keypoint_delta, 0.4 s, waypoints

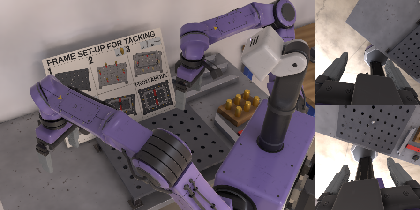R 121 840 991, 0 100 0, 51 0 86, 94. L -229 850 749, 0 100 0, 51 0 86, 94. Base. Camera 1226, 2 66 75, 100 -3 0

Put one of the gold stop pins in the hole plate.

R501500501500500500500500500 L501500501499499500499499500 B500500392
